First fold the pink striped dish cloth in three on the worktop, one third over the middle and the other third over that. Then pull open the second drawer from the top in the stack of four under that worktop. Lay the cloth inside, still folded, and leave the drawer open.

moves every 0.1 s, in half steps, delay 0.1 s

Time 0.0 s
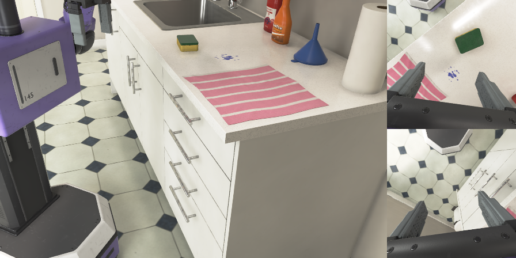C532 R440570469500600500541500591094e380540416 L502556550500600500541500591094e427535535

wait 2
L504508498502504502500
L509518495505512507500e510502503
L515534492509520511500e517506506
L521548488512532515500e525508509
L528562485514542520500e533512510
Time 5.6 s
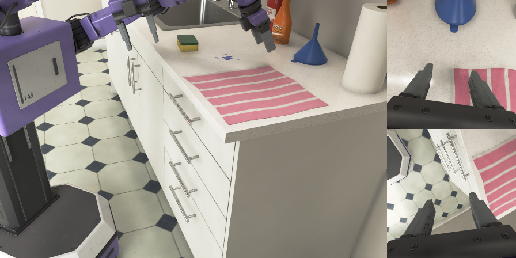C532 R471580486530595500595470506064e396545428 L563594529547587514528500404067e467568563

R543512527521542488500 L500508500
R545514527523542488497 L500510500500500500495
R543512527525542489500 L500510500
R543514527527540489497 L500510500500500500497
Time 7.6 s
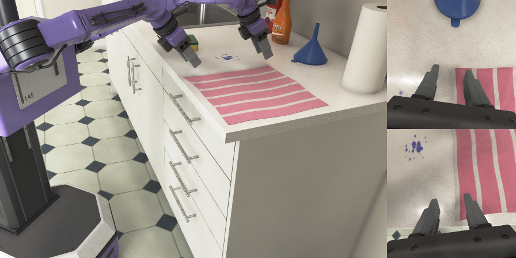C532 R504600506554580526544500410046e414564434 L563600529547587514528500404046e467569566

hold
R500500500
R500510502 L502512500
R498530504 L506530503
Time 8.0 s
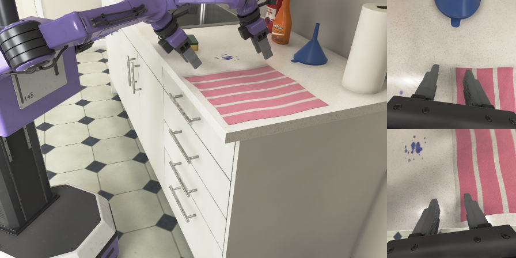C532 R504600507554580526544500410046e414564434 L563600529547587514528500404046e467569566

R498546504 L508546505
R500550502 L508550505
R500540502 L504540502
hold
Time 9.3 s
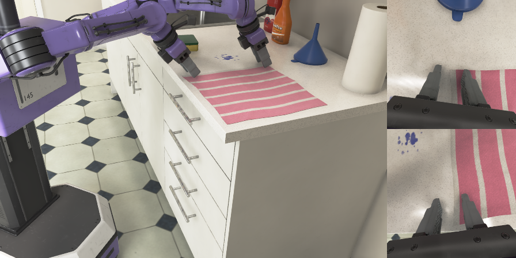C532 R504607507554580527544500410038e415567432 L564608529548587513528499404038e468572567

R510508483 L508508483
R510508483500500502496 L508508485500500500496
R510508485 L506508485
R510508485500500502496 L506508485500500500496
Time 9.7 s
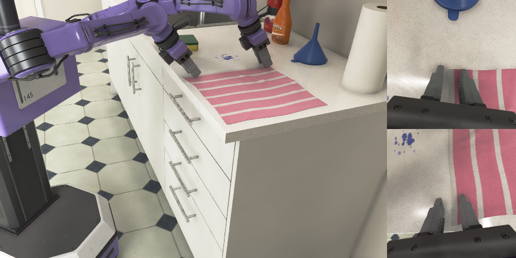C532 R505607505554580527544500410030e415567432 L564608527548587514528500404030e469572565

hold
R507508493500500502496 L505508492500500502496
hold
R504508498500500500496 L504508498500500502496
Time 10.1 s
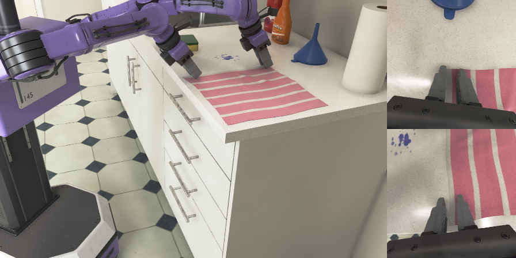C532 R506607503554580527544500410021e415567431 L565608526548587514528499404021e469572563

hold
R502508500500500502496 L504506498502500500496
Le504510498
R502508500500500502496 L502506500502500500496
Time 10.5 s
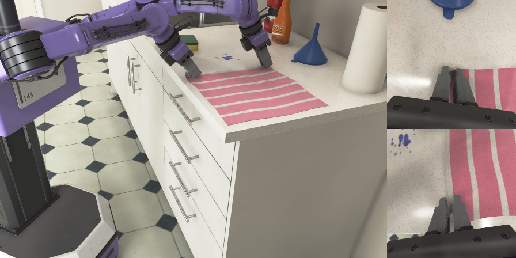C532 R506607503555579527544500410014e415567431 L565608525548587514528500404013e469572563

hold
R502508502500500502497 L502508502500500502497
hold
R502508502500500502497 L504508500500500502497
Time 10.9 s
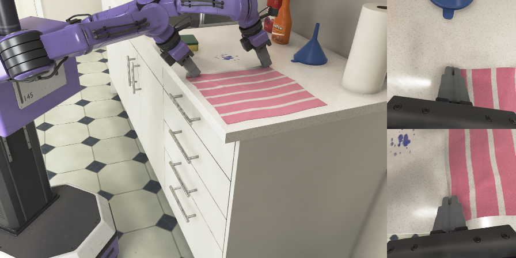C532 R506607502555579527544500410004e415567431 L565608525548587514528500404003e469573563

hold
R500504502 L502504502
R497488512 L499488512500500500505
R491470523 L493470523
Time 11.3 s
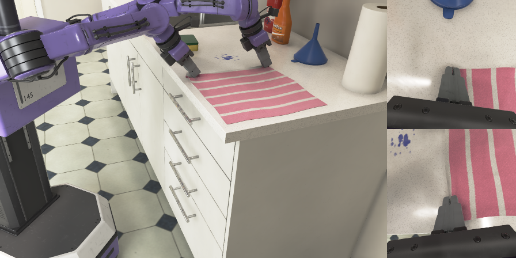C532 R506607503555579527544500410002e415567431 L565608525547587514528500404002e469573563

R488454537500500500505 L488452535
R481444544500500500500 L481444544
R476446552 L476446552
R476454560 L476454560
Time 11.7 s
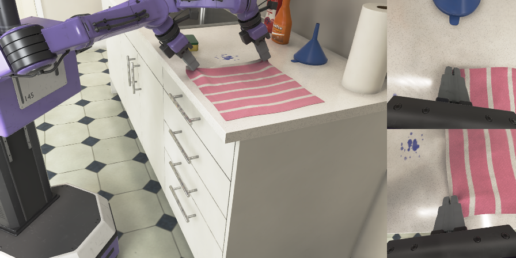C532 R504601508554580527544500410002e414564436 L563601530548587513528499404002e467570569

R475458566 L475458568
R472462571 L472462571
R470462575 L470462575
R470466571 L470466571
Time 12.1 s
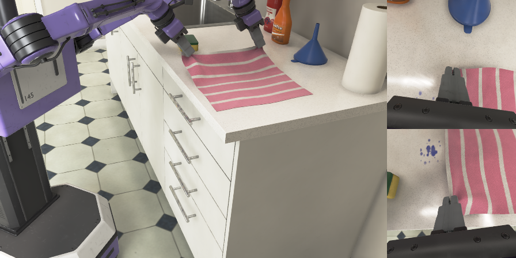C532 R501595517554580526544500410002e413562442 L559595539548587513528500404002e465568576

R478474552 L478476552
R487486529
hold
hold
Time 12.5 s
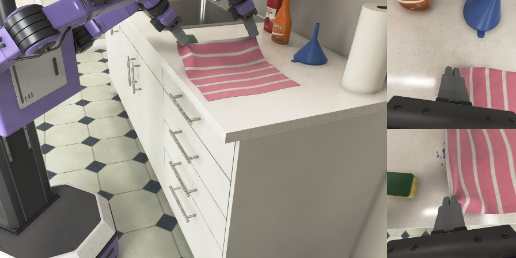C532 R497590526554580526544500410002e412560449 L556591549547587513528499404002e461567584

hold
hold
hold
R513498471 L513498473
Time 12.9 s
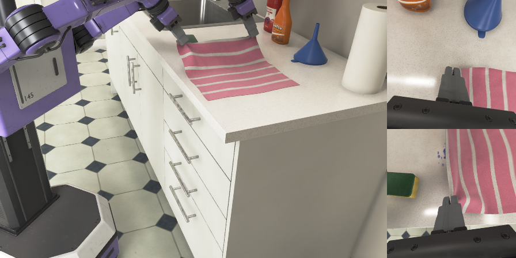C532 R497590526554580527544500410002e412560449 L556591549547587513528500404002e461567584

R526498442 L524498444
R535504417 L535502419
R538514408 L538512408e529508402
R536526409 L536526409e528518406
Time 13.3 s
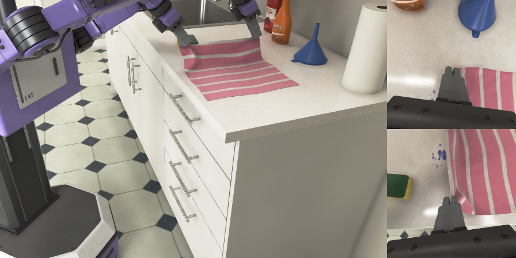C532 R500590520554580527544500410002e413560445 L558591543547587513528500404002e464566577

R533538415 L533540417
R530548425 L530548427
R527556435 L527554436
R522558446 L522556446
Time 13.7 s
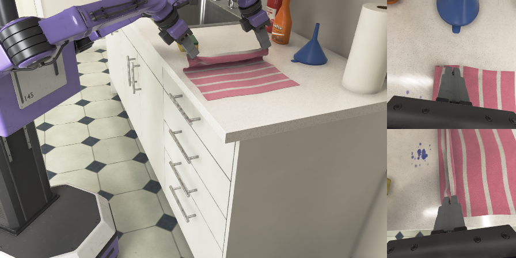C532 R506596505554580527544500410002e414564434 L564597528547587514528500404002e468570560

R517556456500500500532 L517554458500500500532
R511540473 L511540473
R506520485500500500528 L506520485500500500516
R503506492 L503504492
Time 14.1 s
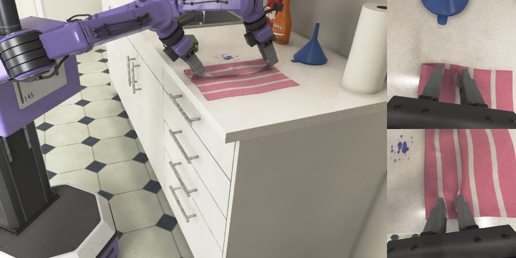C532 R508604499554580527544500410036e415568430 L567605522547587514528500404036e469574554

R501492492500500500503 L503492492500502498503
R506476483500502500500 L508470479503508494500
R511458471500502502500 L514450463503516490500
R519452454498504504500 L514446443504526484500
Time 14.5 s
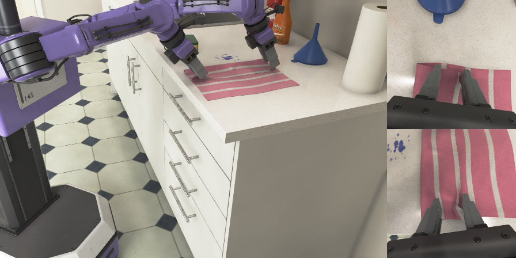C532 R509604497554580527544500410039e415568429 L568604520548587513527500404039e469574552

R524458440497506506505 L510458427504534480505
R534474423497508506500 L507478414503538476500
R542490410497508508500 L506492408501542474500
R547502400497508508500 L504500404499542474500e503498526
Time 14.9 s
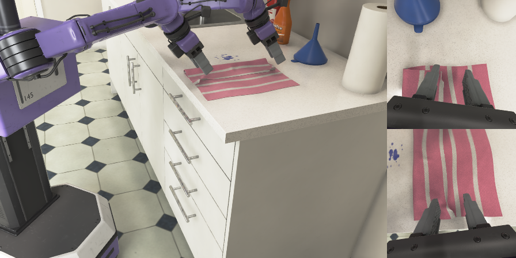C532 R513597487552582524541500409044e414567430 L570597509559581506509500400044e468571549

R545510398497508508500 L504504402499544474500e504504521
R542518406497508506500 L513512397497540475500e507520493
R535524415496506504503 L521522402496536477500
R524522440498504504500 L520522426498526484500
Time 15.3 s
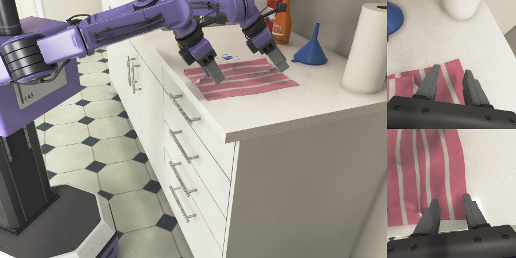C532 R519598474550584521538501408044e416569431 L570597495568573493489500401044e468572551

L513514457
hold
L500500498
hold
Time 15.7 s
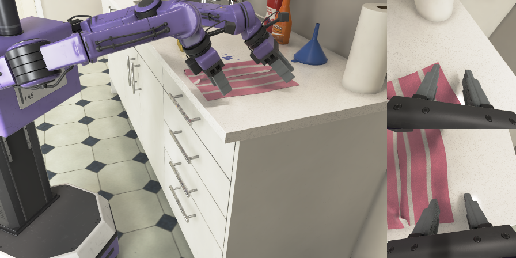C532 R523601466549585520537501407047e417572431 L573600486571568484478501402044e469575547

hold
hold
hold
hold
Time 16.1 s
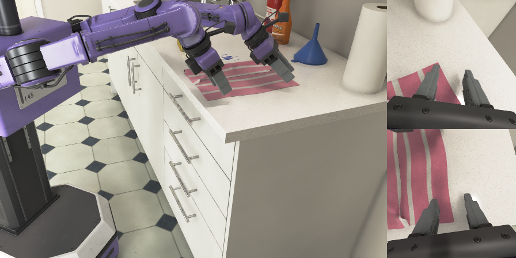C532 R523601466549585520536500407047e417572431 L573600486571568484478500403044e469575547

hold
R500520500 L498520502
R500538500 L498538502
R500550500 L498548504
R500544502500500500496 L500544504500500500496
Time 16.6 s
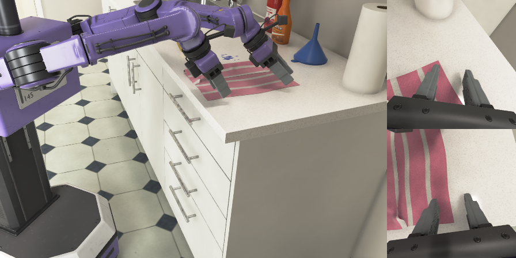C532 R522604466549585519536500407047e417572430 L573603486572568484478500402044e469575548

R497530506 L501530506
R495514510500500500496 L501514512500500500496
R493508513 L502508514
R496508516500500500496 L506508515500500502496
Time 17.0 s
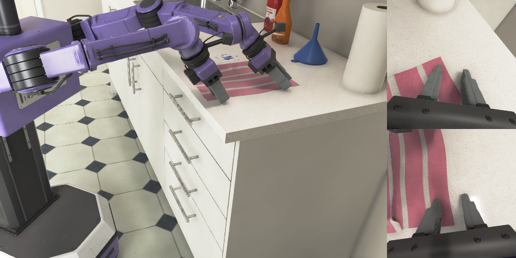C532 R522608467550585520536500407039e417574428 L573607487572568484478500402036e470576551

R496508518 L506508515
R496508516500500500496 L506508517500500502496
R496508516 L506508517
R496508516498500502496 L506508517500500502496
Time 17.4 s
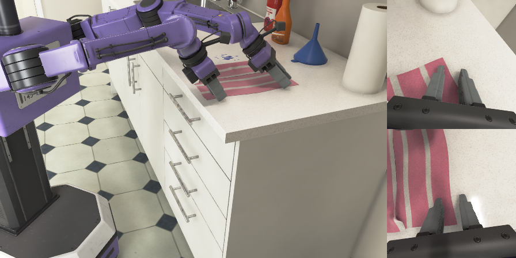C532 R521608469550584520536500407030e417573427 L573607489572568484478500403028e470576553

L507508513
R499508508498500502496 L505508507500500502496
L506508505
R502508502500498502496 L504508502502500500496
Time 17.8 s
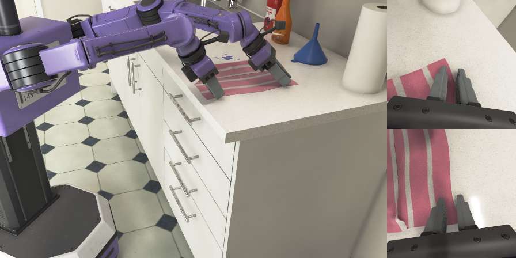C532 R520608470550584519536500407022e417573428 L573607491571568483478499403019e470576554

hold
R502508500500500502496 L504508502502500500496
hold
R502508500500500502496 L504508500500500502497
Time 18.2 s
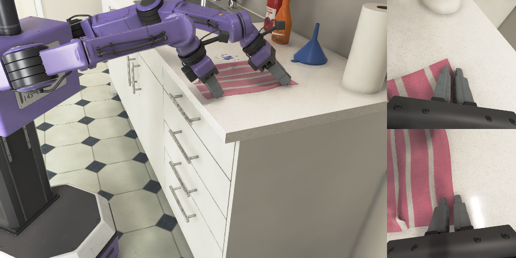C532 R520608471550584519536500407014e417573428 L573607491572568484478500403011e470576554

hold
R502508500500500502497 L504508498500500502497
hold
R502508500500500500497
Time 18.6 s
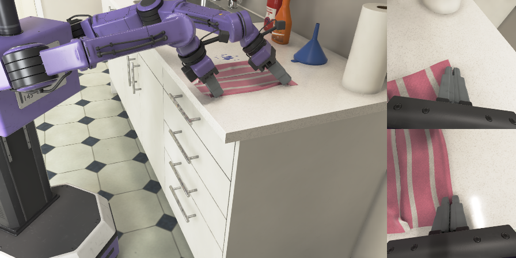C532 R520608471550585520536500407006e417573428 L573607491572568483478500403002e470576554

hold
R502504500 L504504500
R500488504 L501488506
R499470510 L499468512
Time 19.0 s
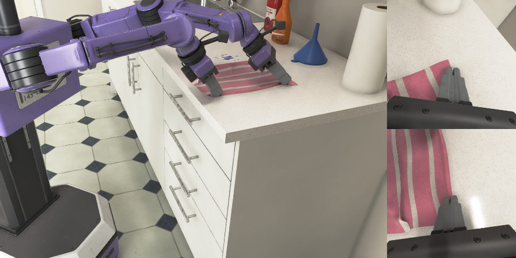C532 R520608471550584520536500407002e417573427 L573607491571568483477500403002e470576554

R494450519 L496450522
R487436529 L489436529e493480525
R482432538 L484434539
R481438542 L483438542
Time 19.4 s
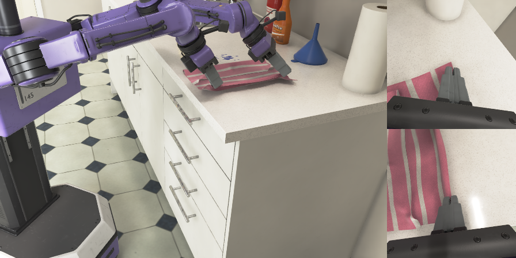C532 R520601474550584520536500407002e416571430 L572600494571568483478500403002e469573556

R486458535 L488456535
R490476521 L492474521
hold
hold
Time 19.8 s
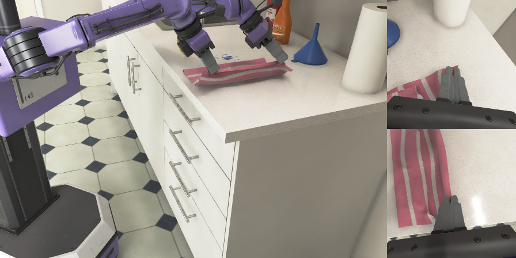C532 R517594479550584520536500407002e416567435 L570593499571568483478500403002e468570561

hold
hold
hold
R489486525 L491486525
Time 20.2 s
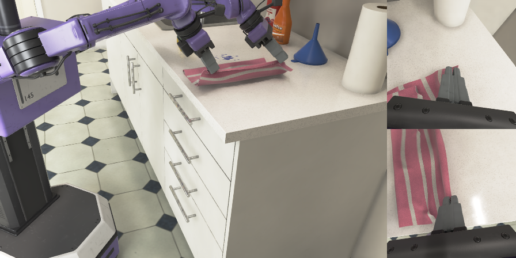C532 R517594479550584520536500407002e416567435 L570593499571568483478500403002e468570562

R479476550 L482476552
R468478577 L474478578
R462492590 L466494591
R462514590498500502500 L464516591
